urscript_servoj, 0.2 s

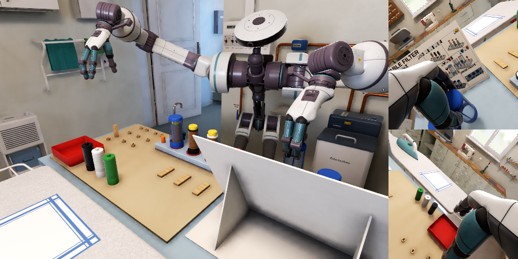R joints 36 110 21 100 103 -70 18, 664 -542 329, 0 0 -100, 100 0 0, 119, tips 21 -13 152, 30 130 154, 6 130 154. L joints 138 56 -87 106 79 -70 36, 793 218 174, 0 0 -100, -96 29 0, 47, tips 21 -21 153, 30 -90 155, 6 -88 154. Torso joints 279. Base. Camera 1444 192 479, -85 -36 -38, -38 92 -2
servoj([0.6201, 1.9207, 0.3650, 1.7454, 1.8016, -1.2143, 0.3073]) # right
rq_move(0) # right
set_thumb([0.021, -0.013, 0.152]) # right
set_index([0.030, 0.130, 0.154]) # right
set_middle([0.006, 0.130, 0.154]) # right
servoj([2.4154, 0.9780, -1.5232, 1.8536, 1.3783, -1.2164, 0.6332]) # left
rq_move(154) # left
set_thumb([0.021, -0.021, 0.153]) # left
set_index([0.030, -0.090, 0.155]) # left
set_middle([0.006, -0.088, 0.154]) # left
set_torso([0.279])
set_base([0.000, 0.000, 0.0000])

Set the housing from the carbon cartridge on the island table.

servoj([0.6187, 1.9181, 0.3624, 1.7478, 1.7984, -1.2125, 0.3083]) # right
set_middle([0.006, 0.130, 0.155]) # right
servoj([2.3893, 0.9874, -1.5502, 1.8732, 1.3454, -1.1768, 0.6524]) # left
rq_move(186) # left
set_thumb([0.023, -0.044, 0.149]) # left
set_index([0.029, -0.075, 0.152]) # left
set_middle([0.006, -0.080, 0.152]) # left
set_torso([0.281])
set_base([0.000, 0.000, 0.0001])
